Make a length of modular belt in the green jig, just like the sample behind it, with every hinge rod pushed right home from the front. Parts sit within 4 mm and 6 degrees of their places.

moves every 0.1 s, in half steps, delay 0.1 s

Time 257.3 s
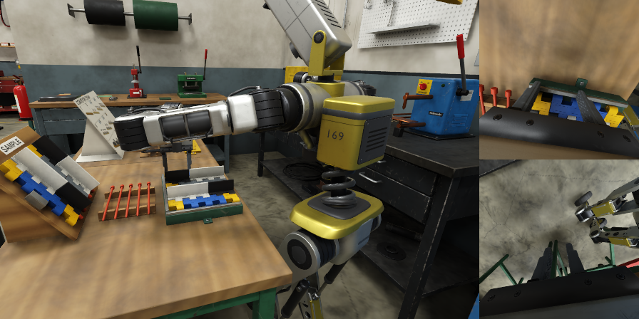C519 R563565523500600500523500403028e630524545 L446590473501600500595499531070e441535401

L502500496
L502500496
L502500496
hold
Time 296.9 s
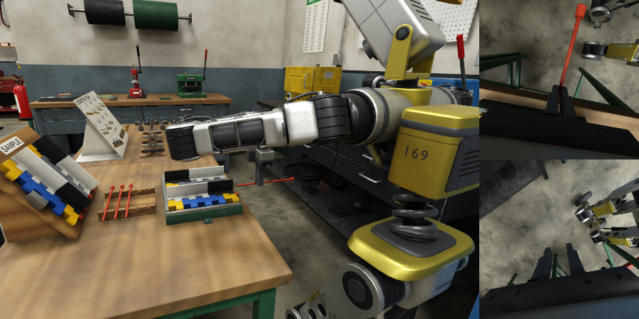C519 R616565486500600500502500400028e686524494 L518591449500600500531500405004e471538394

L500506500
hold
L500502500
hold
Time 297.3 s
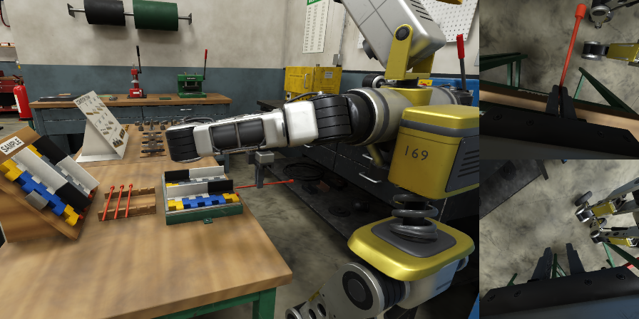C519 R616565486500600500502500400028e686524494 L518592449500600500531500405004e471539394

hold
L498500499
L496500498
L493500497
L491500496
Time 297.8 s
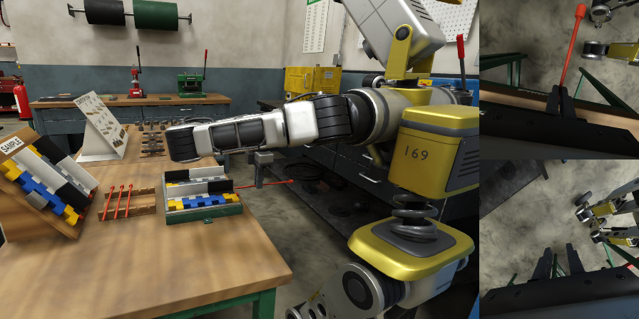C519 R616565486500600500502500400028e686524494 L517592449500600500531500405004e471539393

L488500497
L488498497
L488498497
L490498498
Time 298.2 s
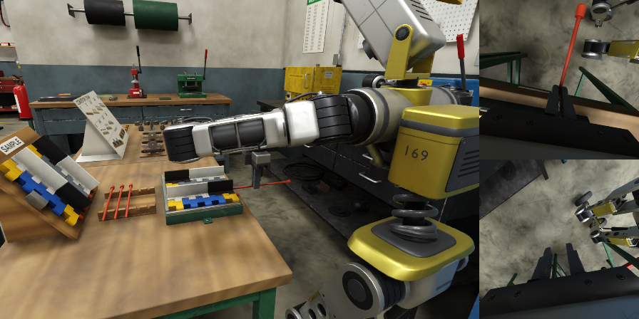C519 R616565486500600500502500400028e686524494 L515592448500600500531500405004e471538391

L490498498
L491500496
L491500496
L495500498
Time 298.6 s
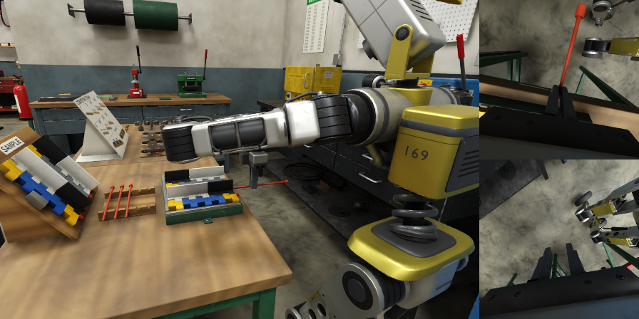C519 R616565486500600500502500400028e686524494 L513592447500600500531500405004e471537389

hold
hold
L498500499
L494502499
L491502500
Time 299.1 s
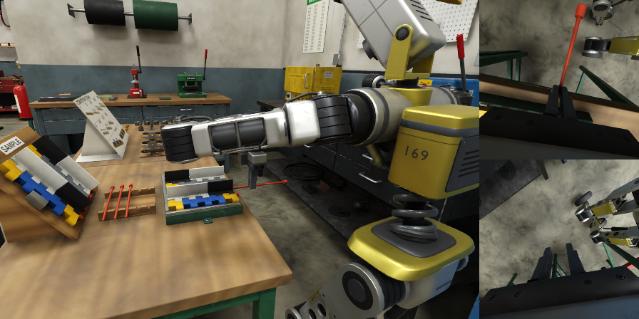C519 R616565486500600500502500400028e686524494 L512592447500600500531500405004e471537388

L490502498
L489502495
L489500495
L491500496
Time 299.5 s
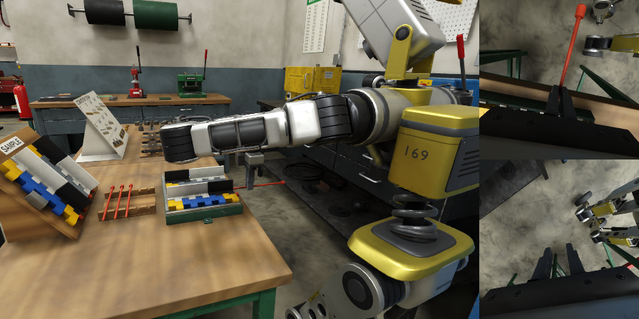C519 R616565486500600500502500400028e686524494 L510593446500600500531500405004e470536386

L490500498
L490500498
L490500498
L490502498
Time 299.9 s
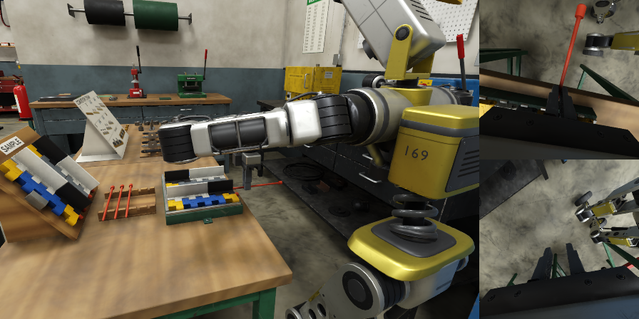C519 R616565486500600500502500400028e686524494 L507593446500600500531500405004e470536384

L488502497
L489502495
L491500496
L493500497
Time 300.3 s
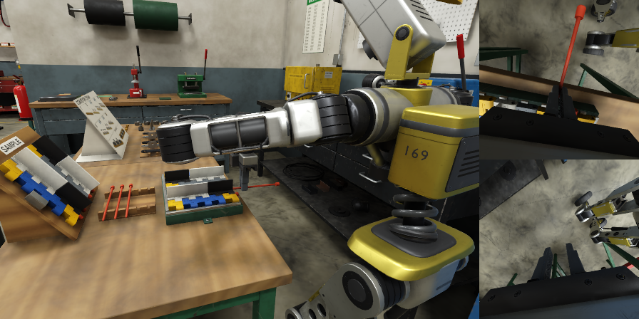C519 R616565486500600500502500400028e686524494 L505593445500600500531500405004e470535382

L490500498
L488500497
L488500497
L490500498
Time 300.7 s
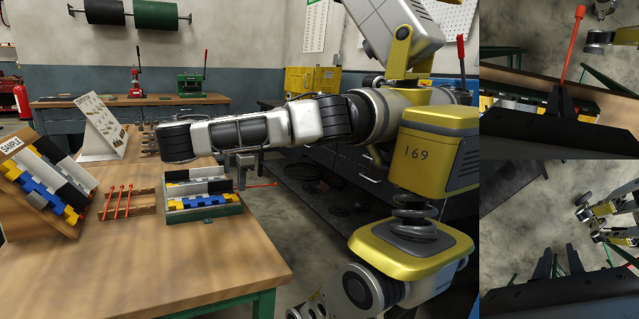C519 R616565486500600500502500400028e686524494 L503593444500600500531500405004e470534380

L490498498
L490498498
L489500495
L491500496
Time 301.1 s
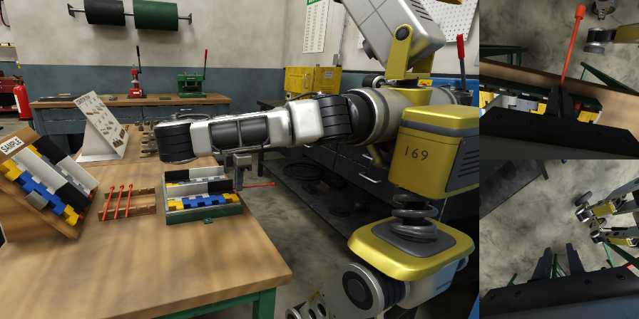C519 R616565486500600500502500400028e686524494 L500593444500600500531500405004e470534378

hold
hold
hold
L500500500500500500518
hold
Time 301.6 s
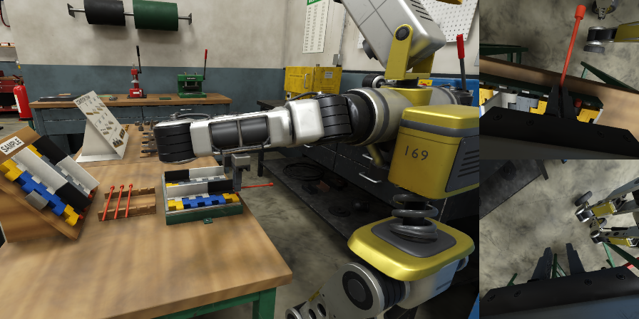C519 R616565486500600500502500400028e686524494 L500593443500600500531500405004e470533377

hold
hold
L506500501
L516500503
L529502509
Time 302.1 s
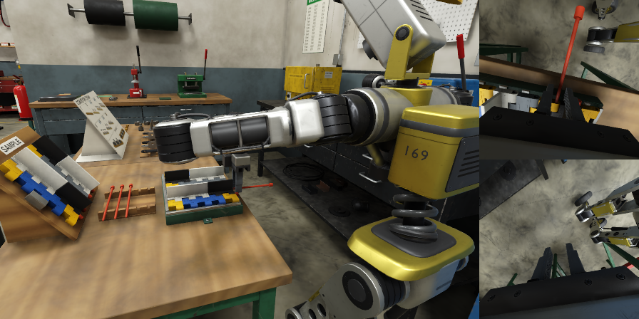C519 R616565486500600500502500400028e686524494 L501593443500600500531500405022e470534378

L542504515
L558504522
L574504525
L581504526
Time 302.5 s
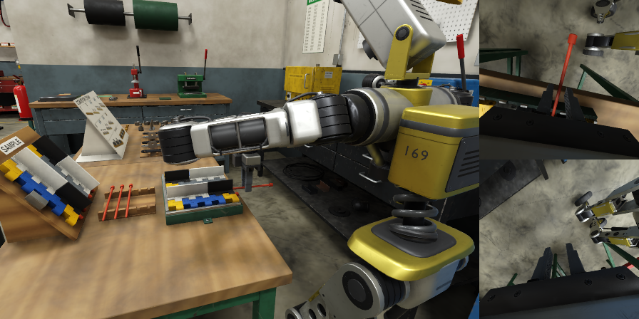C519 R616565486500600500502500400028e686524494 L509593447500600500531500405022e471537386

L580500527e517520580
L570498525
L557500519
L544500514
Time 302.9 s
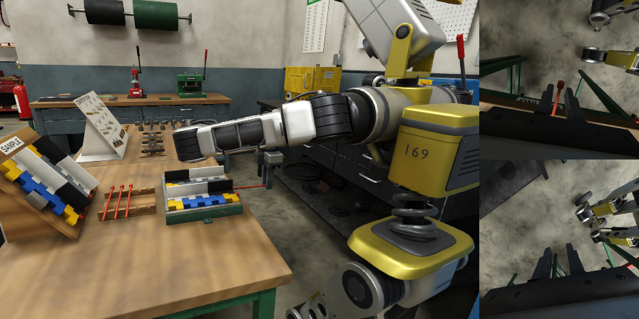C519 R616565486500600500502500400028e687524494 L528594453500600500531500405022e475543406

L530498511
L518498508
hold
hold
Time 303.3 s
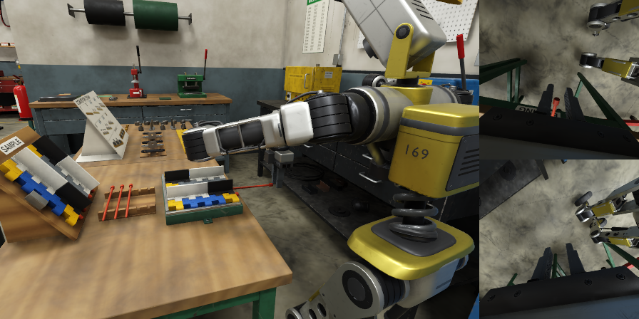C519 R616565486500600500502500400028e687524494 L534593455500600500531500405022e477544410

L500500500500500500477
L500500500
hold
hold
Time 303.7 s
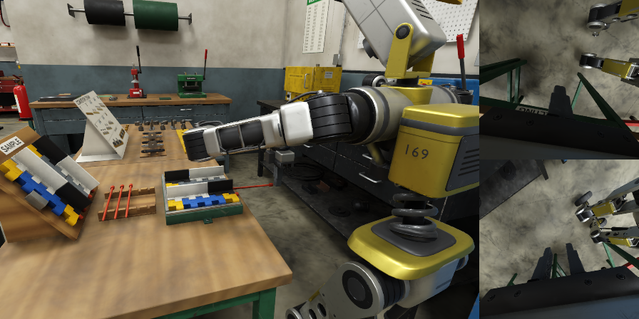C519 R616565486500600500502500400028e687524494 L534593455500600500531500405000e477544410

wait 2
L496500498
L492502499
L488502497
L486500496
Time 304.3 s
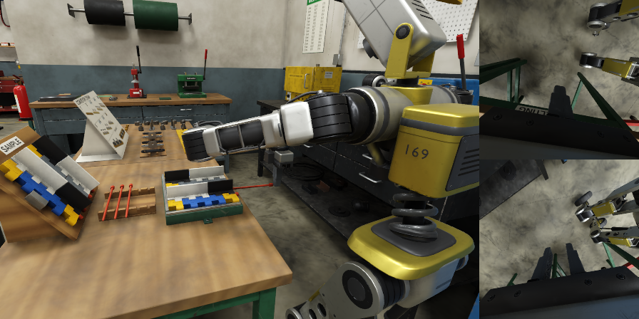C519 R616565486500600500502500400028e687524494 L533594454500600500531500405000e477544409

L489498495
L489500495
L489500495
L489500495
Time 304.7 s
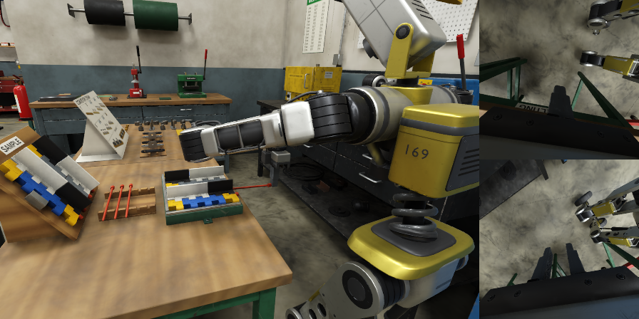C519 R616565486500600500502500400028e687524494 L530593453500600500531500405000e475543406

L489498495
L489498495
L489498495
L491500496
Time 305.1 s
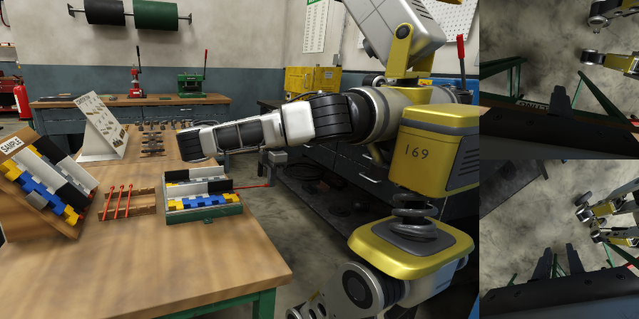C519 R616565486500600500502500400028e687524494 L528593453500600500531500405000e475543404

L490500498
L488500497
L486500496
L488500497
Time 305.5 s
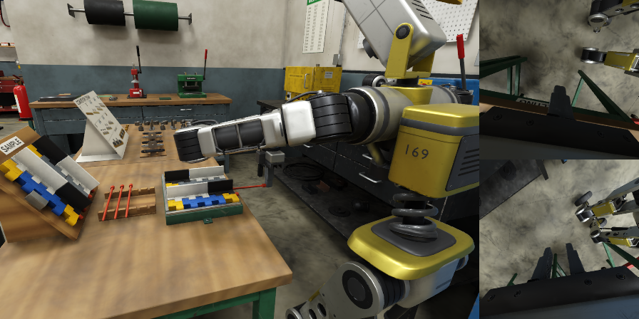C519 R616565486500600500502500400028e687524494 L525593452500600500531500405000e474542401

L491500496
L489500495
L489500495
L491500496
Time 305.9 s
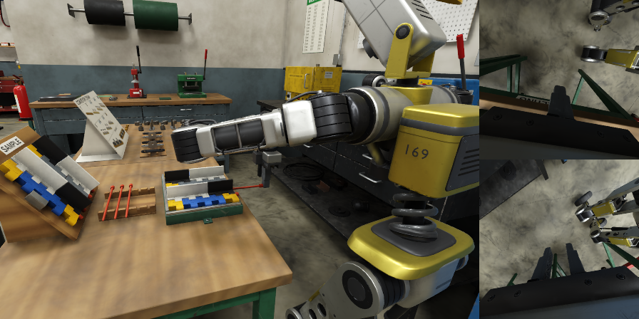C519 R616565486500600500502500400028e687524494 L523593451500600500531500405000e473541398

L490498498
L490498498
L490500498
L490500498
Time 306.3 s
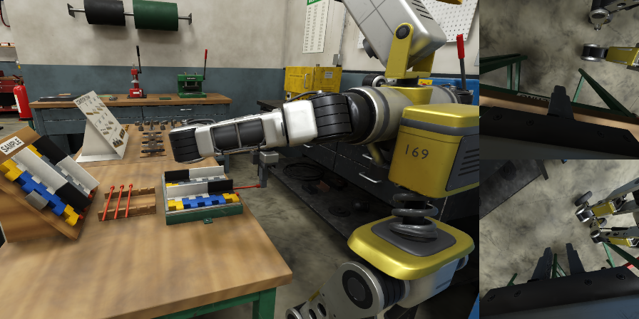C519 R616565486500600500502500400028e687524494 L521593450500600500531500405000e472540396

L488500497
L489500495
L489500495
L491500496
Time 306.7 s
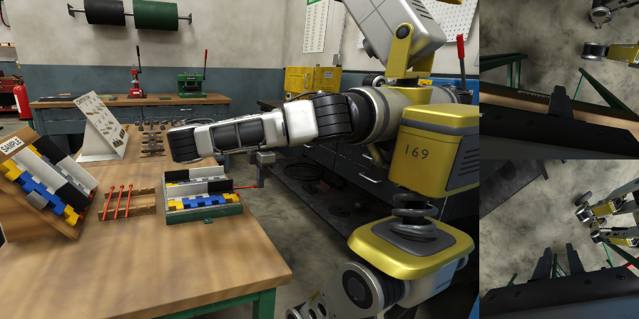C519 R616565486500600500502500400028e687524494 L518593449500600500531500405000e472539394

L491500496
L491500496
L491500496
L489500495
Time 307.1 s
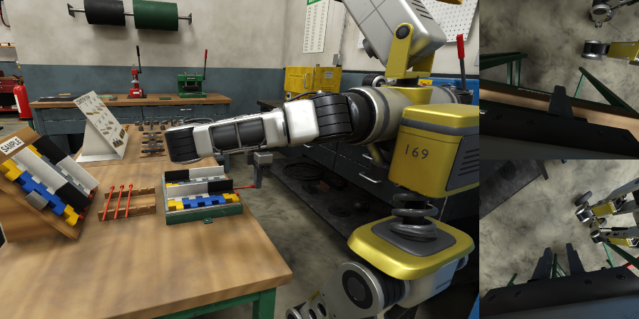C519 R616565486500600500502500400028e687524494 L516593448500600500531500405000e471539391

L489500495
L488500497
L488500497
L488500497
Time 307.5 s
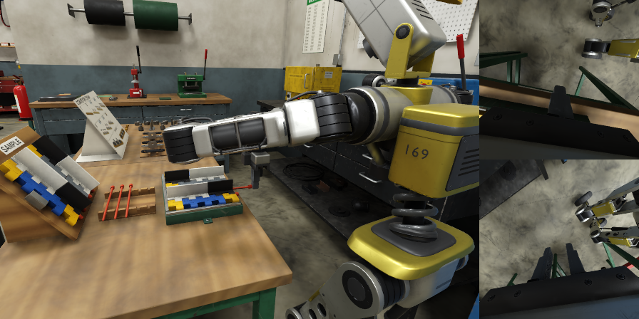C519 R616565486500600500502500400028e687524494 L514593447500600500531500405000e471538389

L490500498
L490500498
L491502496
L489502495
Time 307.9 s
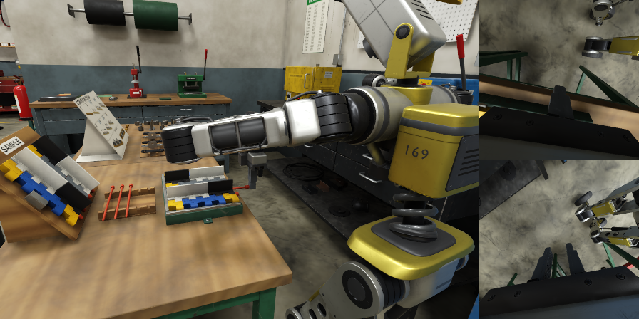C519 R616565486500600500502500400028e687524494 L511593447500600500531500405000e471537387

L488500497
L488500497
L488500497
L488500497
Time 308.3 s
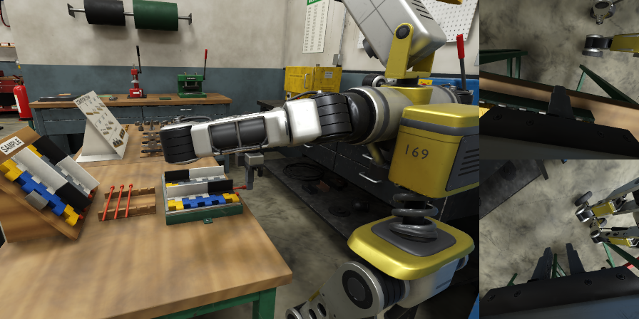C519 R616565486500600500502500400028e687524494 L509593446500600500531500405000e471537385

L488500497
L489500495
L489498495
L489498495
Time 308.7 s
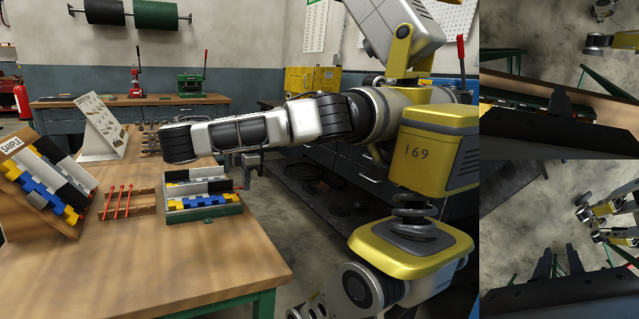C519 R616565486500600500502500400028e687524494 L506593445500600500531500405000e470535382

L490500498
L490500498
L491500496
L491500496
